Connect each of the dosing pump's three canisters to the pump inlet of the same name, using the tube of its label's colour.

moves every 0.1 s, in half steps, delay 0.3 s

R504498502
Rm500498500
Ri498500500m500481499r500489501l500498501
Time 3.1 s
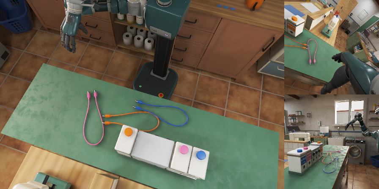C567 R423681398500600500455500410096t515488623i521606624m504606625r487607622l472604602e404694466

Ri496500500m500456485r500458494l502476507
Ri495500500m502445462r502437467l506446496
Rm502460457r503450448l507439468
Ri498500500m502483470l505462455
Rm501496487l501489465
Rm500499494l500500486
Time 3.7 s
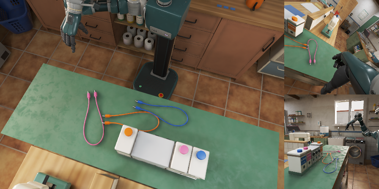C567 R423681398500600500455500410075t515488623i517605624m505552599r488549602l476562605e404694466

Rm500500495r500501495l501500495
R504496500l501501497
R504488500r500500498l501501499e498492506
R502474500r500500499l500501499e500476506
R504460502e498462506
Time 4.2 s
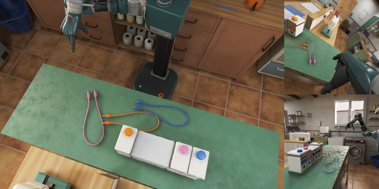C567 R423681398500600500456500410072t515488623i515605624m506543575r490540568l479538562e404693466

R504450502e500454504
R504442500e500450498
R504444500e500452498
R504446502e500452502
R504448502e498452504
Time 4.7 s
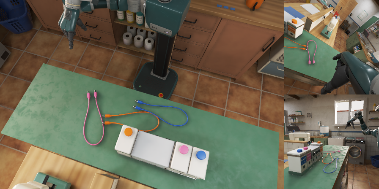C567 R423674398500600500456500410072t515488623i515606624m506544574r490540566l479539560e404686466

R502450502e500452504
R504452500e498454504
R504454500e498456506
R504452502e500454504
R504454502e498456506
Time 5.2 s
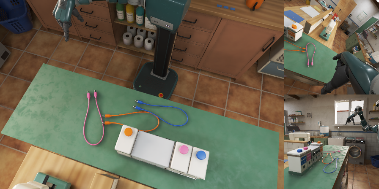C567 R423659398500600500456500410072t515488623i515606624m506544574r490540566l479539560e404671465

R504450502e498454504
R504450500e498452504
R504450500e498452504
R504456500e498456508
R504462502e498460514
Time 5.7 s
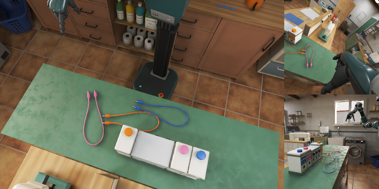C567 R423647398500600500455500410072t515488623i515606624m506544574r490540566l479539560e404659465

R504472502e498472512
hold
hold
hold
hold
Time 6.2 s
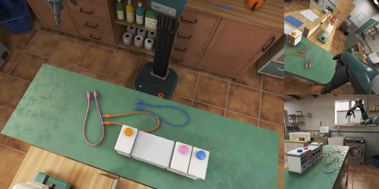C567 R423638398500600500456500410072t515488623i515606624m506544574r490540566l479539560e404650466

R504496502
hold
B500501500
B501507502
B502518504
B502530507
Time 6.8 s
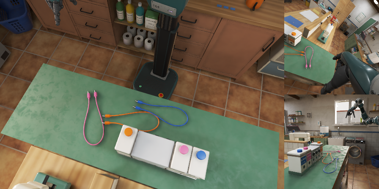C567 R423638398500600500456500410072t515488623i515606624m506544574r490540566l479539560e404650466

B503540509
B504549511
B505556513
B504562514
B504567516
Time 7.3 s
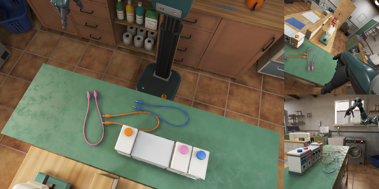C567 R433638391500600500457500410072t515488623i515606624m506544574r490540566l479539560e413650457

B505571516
B505573517
B505572517
B505570516
B505566515
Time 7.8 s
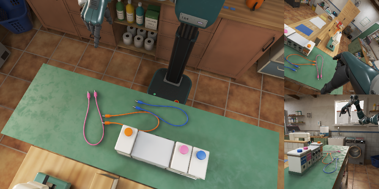C567 R464638370500600500462500408072t515488623i515606624m506544574r490540566l479539560e441650436

B505561514
B504554513
B504546511
B503537508
B502527506
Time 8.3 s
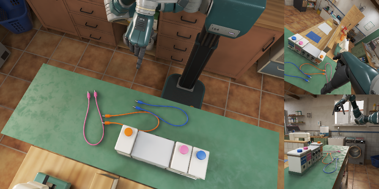C567 R501638349500600500467500406072t515488623i515606624m506544574r490540566l479539560e474650414

B501517504
hold
hold
hold
hold
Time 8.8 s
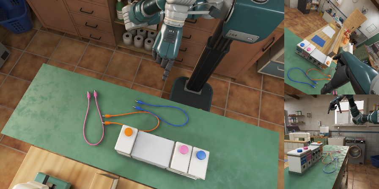C567 R520637339500600500470500405072t515488623i515606624m506544574r490540566l479539560e491650404

hold
hold
hold
hold
hold
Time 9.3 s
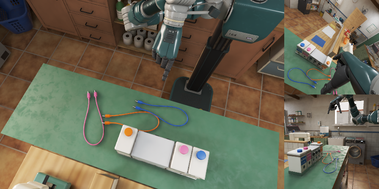C567 R519638339500600500470500405072t515488623i515606624m506544574r490540566l479539560e491650403

hold
R504498500
R504496496496500502500
R502494490492500504500
R498492484488500508500e496498516
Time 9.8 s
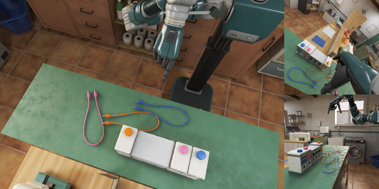C567 R519638339500600500470500405072t515488623i515606624m506544574r490540566l479539560e491650403

R496490480484500510500e496496518
R494486476480500512500e494496524
R492484470478498514500e496498518
R490478466474498516500e494496526
R490476464472496520500e494496528
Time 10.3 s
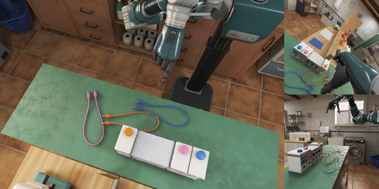C567 R518636335495599491470490405072t515488623i515606624m506544574r490540566l479539560e490649405

R488470464468494524500e494496532
R488466464466492528500e496496530
R490462464464492532500e494494538
R494458466464490536500e494492540
R498454470463486542500e496496540
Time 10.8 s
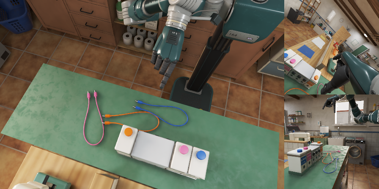C567 R514631326481594471476467409072t515488623i515606624m506544574r490540566l479539560e489648409

R504452476463484546500e497498542
R510452480465480550500e497498546
R520452486465478554500e499496546
R532458494467476558500e499502548
R544466501469472562500e501504550
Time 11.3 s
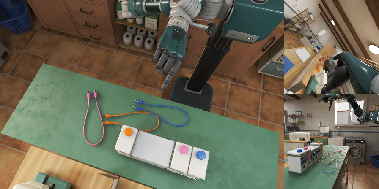C567 R511619316457569442502436423072t515488623i515606624m506544574r490540566l479539560e488646417

R556476507471470564500e501506550
R566488511473468566500e501508550
R576500513475464566500e503506544
R580516511479460562500e504506534
R578530501483458558500e502506518
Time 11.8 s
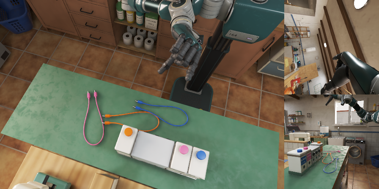C567 R520607314450519416557434451072t515488623i515606624m506544574r490540566l479539560e488646430

R574548489491456556500
R568570479499456554500
R560594473507456552500e496508474
R550620475517456552500e498510468
R538644482527458554500e498512466
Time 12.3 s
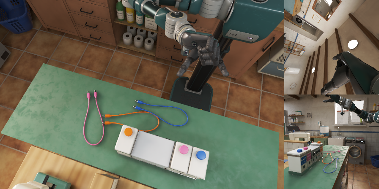C567 R538612314478487403593467483072t515488623i515606624m506544574r490540566l479539560e489647433

R524660492533462556500e500510464
R506676500541464558500e498514466
R488684512547468557500e500512466
R474690524553472557500e500512464
R464692538557474559500e506512460
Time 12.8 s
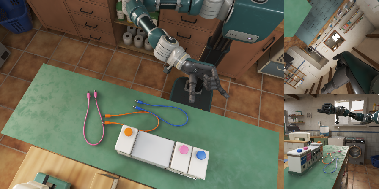C567 R551644308518501402598511518072t515488623i515606624m506544574r490540566l479539560e488649425

R457694553563476559500
R449688569567476561500
R443672581567478563500
R437644585565480563500e509498444
R431614585559482561500e511494446
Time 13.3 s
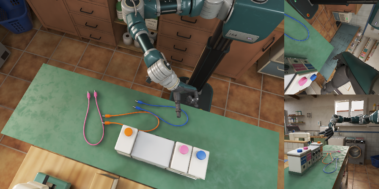C567 R543695316527556422575539554072t515488623i515606624m506544574r490540566l479539560e488653415

R423584579553484559500e511494452
R421560571549486555500e511494456
R423540561543488553500e513492454
R429522553537490552500
R435510545531490548500
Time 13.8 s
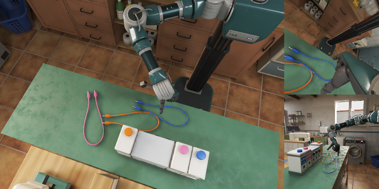C567 R522733340492595469540531586072t515488623i515606624m506544574r490540566l479539560e491653401

R442500535527492542500
R452496527520494536500
R462492520516494528500e508494478
R472490514512496522500
R482492510508498516500
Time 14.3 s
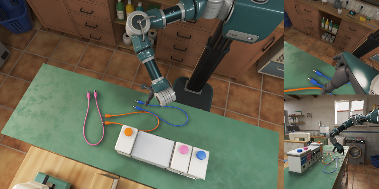C567 R504737352458590493523518596072t515488623i515606624m506544574r490540566l479539560e493652394

R492496506504498508500
hold
hold
hold
hold
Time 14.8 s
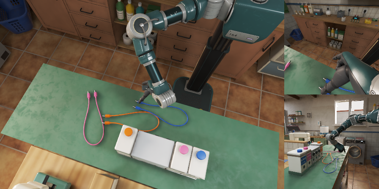C567 R496736356443582500517512598072t515488623i515606624m506544574r490540566l479539560e495651391

hold
R506498502
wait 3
R498510478t500504501i500497501
R493526452500500502500t500509502i500491502
R487544430t500511501i500489501
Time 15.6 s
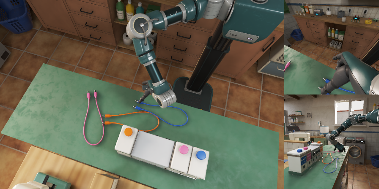C567 R496735356443582500517512598072t515488623i515606624m506544574r490540566l479539560e495651391

R485554426t500513500i500488500
R489558446t500510500i500489500
R496554472t500511500i500488500
R500536494498500500500t500513500i500487500
Rt500511500i500488500
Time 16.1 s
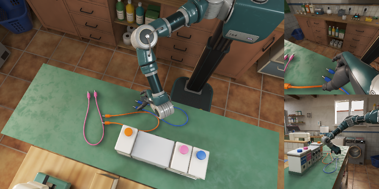C567 R494743343443582500517511598053t515500625i515593625m506544574r490540566l479539560e501657380

Rt500510500i500488500
Rt500509500i500495500
Rt500508500i500495500
Rt500503499i500493499r500500499l500500499
Rt501516496i502479495m500500498r500500497l500500498
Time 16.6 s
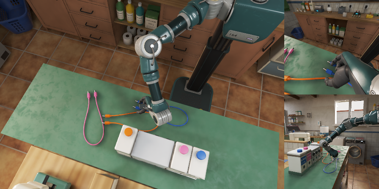C567 R493751340443582500517512598024t515518625i516572626m506543574r490540566l479539560e504662376

Rt500504499i500497499m500500501r499500500l500500499
R502506504t501510498i501494498m500500498r500500499l500500499
R504520510t499495501i498507502m500500501r500500501l500500501
R504524512t499495502i498506502r500500501
R504514508t499494502
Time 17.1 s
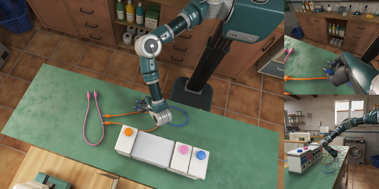C567 R493751340443582500517512598003t516532622i517558623m506543573r490540565l479539558e504662376

R502510502i500503501
R504520500
R504526500i500501500
R504522500
R502512502
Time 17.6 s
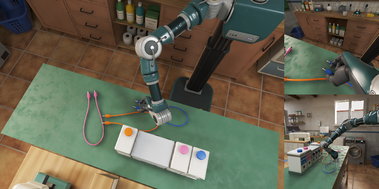C567 R493755341443582500517512598013t515527624i515566625m506544574r490540566l478539559e504664376

R502506502
hold
Ri499503501
hold
Rt500504500i499500501
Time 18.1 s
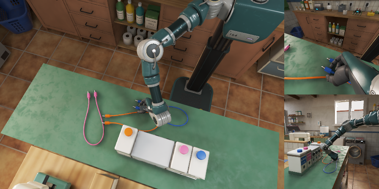C567 R493760341442582500517512598013t515526625i516565625m506544574r490540566l478539559e506667375

Rt500506500i500496500
Rt500506500i500496500
Rt500506500i500494500
Rt500506500i500495500
Rt501510497i501491497
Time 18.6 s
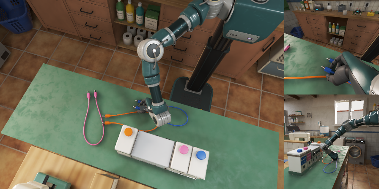C567 R493760341442582500517512598010t515529625i516564626m506543574r490540566l478539559e506667374

Rt502527490i504475490m500500497r500501498l501501498
Rt505540480i508463480r500500497
Rt505543477i507460476m500500497r500500497l501500497
Rm500500497r500500497l500500498
Ri508461477m500500497r500500497l500500498
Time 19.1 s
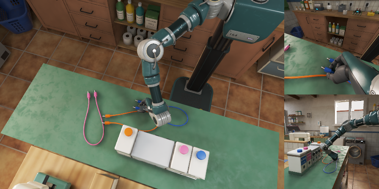C567 R493760340442582500517512598003t516533625i518560626m506544572r490541565l479540558e506667374

Rm500500497r500500497l500500498
R502500504m500500497r500500497l501501498
R502492504
R504476504m500500497r500501497l500501498
R506450500t506539480i508463479m500500497l500500498
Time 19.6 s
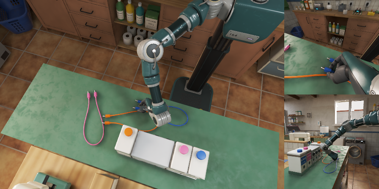C567 R493760340442582500517512598002t515534624i516560625m506544568r490540561l479540555e506667375

R508424496t505531486i506469485r500501497l500500498e488456504
R516406488t504524491i504476490m500500497l500501498
R522404484t504523492i504477491m500501498r500501499
R518436488t505527489i504473488r499502499
Rt506531487i502469485
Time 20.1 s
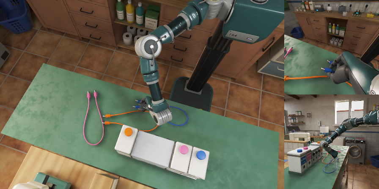C567 R493751340443582500517512598002t513534624i516560626m506544564r490541557l479541552e504661376

R502498500t509534484i504466482
Rt509528489i504473488m500501500
Rt508521493i502479492
R504498502
Ri504479492
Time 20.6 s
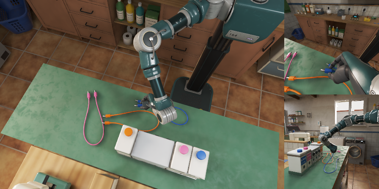C567 R496738338443582500517512598002t511535624i516560626m506545562r490543555l478542551e503654377

Rt504522492
hold
R520498492
R556498473
R589498455
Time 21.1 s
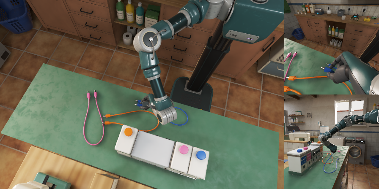C567 R496738338443582500517512598004t515534625i517561626m506546562r490543555l478542551e503654377

R605498447
R599498453500494500500
R586500461502482500500
R576500469502470498500
R574498469504458498500
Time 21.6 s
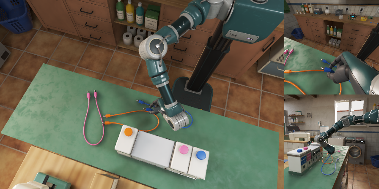C567 R513738328442582500517512598004t515534625i517561626m506546562r490543555l478542551e513657365

R574498467504450496500
R572498467504446498500e546486465
R568498471504446498500e542488469
R564498473504446500500t503523491i503476490e542490471
R562502475506446498500t502521492i502478491
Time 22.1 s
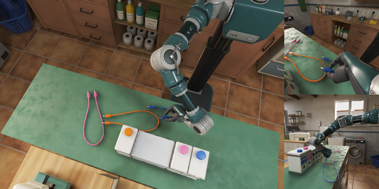C567 R532738319447583484484509598004t515534625i517561626m506546562r490543555l478542551e524657355

R562500473506446500500t503521492
R562502473506446500500
R564500469504446500500
R564500467504448502500
R566504465504448502500
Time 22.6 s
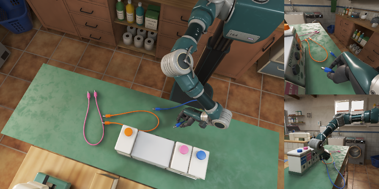C567 R548738311460585465441505581004t514534625i515561626m506546562r490543555l478542551e534654349

R566510461504448502500
R559516457504450502500e532516488
R545522457502460502500t503523491i504476490e520530494
R522528464502476502500e512538498
R504524472500490502500t504527489i502472487e504532502
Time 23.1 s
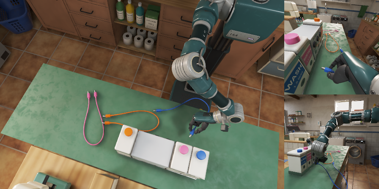C567 R565740301478586454411501546004t514534625i515561626m506546562r490543555l478542551e543654345

R500516488t508529487i495472485
Rt505515494i497488494
R502498502t508515493i502486492
Rt506491505i497509505m500498512r500497511l501497509
Rt506493505i497508505
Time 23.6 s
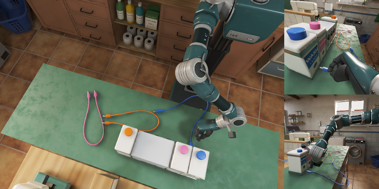C567 R569746293484587453405499532000t510549619i519545621m506546562r490543555l478542551e545660344

Ri499506504
Rt508503500i500498499r500500502
Rt510519492i504482490m500500498r500501498l500501498
Rt512532482i507471480m500500497r500500497l501500497
R496502502498504500500t511528484i506474483l501500498
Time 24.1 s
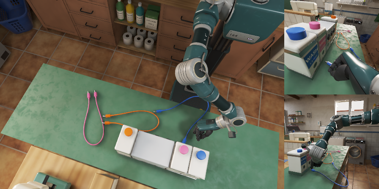C567 R569745294484586452405500532000t508546622i518547624m506544574r490540566l479539559e545660344

R482512506496516502500t509507496i501496497m500499500r501500500l501500500
R470520508492526502500t506482504i496523507m500499501r500500502l500500502
R466522510492530504500t505472505i496529507m500500502r500500502
R466520510492528504500t505474505i496530507m500500502r500500502l500500502
R466520510494518502500
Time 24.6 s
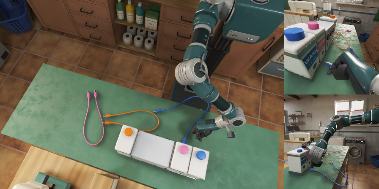C567 R567746294481586452407500536000t509554619i520536618m506544572r490540563l479539557e545661345

R470516508t503492502
R482506506500502500500
hold
hold
hold
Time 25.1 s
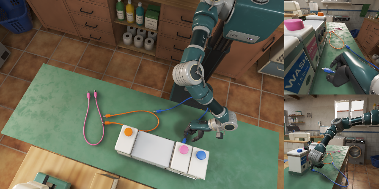C567 R557752296471583452415501553015t514525624i515568625m506544574r490540566l479539560e542666346

R496514496500496502500
R488530494500492502500e496526508
R488538496500492502500e494540512
R494534502e498536510
R502526504e504526506
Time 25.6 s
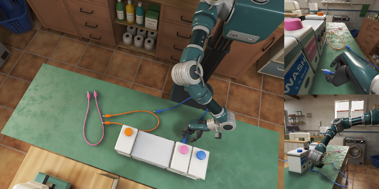C567 R556753295471583452414500551016t515525625i515568625m506544574r490540566l479539560e542668347

R504518502
hold
R502506502
hold
hold
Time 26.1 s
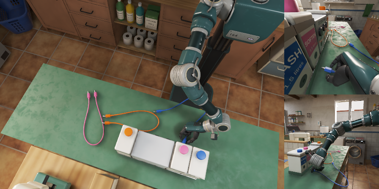C567 R555760295472582451413500549014t516526624i515568625m506544574r490540566l479539560e542674348

R498506500t499505500i500495500
hold
Rt499505500i500495500
R500506502t498505500i500495500
R500506502t498506500i500494500
R500504502t498506500i500494500
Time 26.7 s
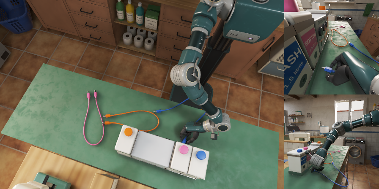C567 R555760295472582450413500549010t517529625i516565626m506544574r490540566l479539560e542674348

R502494502t498507499i500493499
R502482502t500517494i503484494m500500499r500500499l500500499
R504468506t503530486i506471486m500500497r500500497l500500497
R504458510t503528488i505473488l501500497
R508452518t502520492i503481492m500500497r500500497
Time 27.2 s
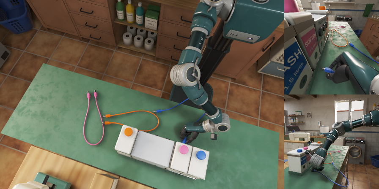C567 R554760295472582451413500549005t516532626i515561626m506544574r490540566l479539560e542674348

R510452520t502520493m500500497r500500497l501501498
R508468516m500500497l500500498
R504486508m500500497r500500497l500500498
R502498502m500500497r500500497l500500498
Rm500500497l500501498
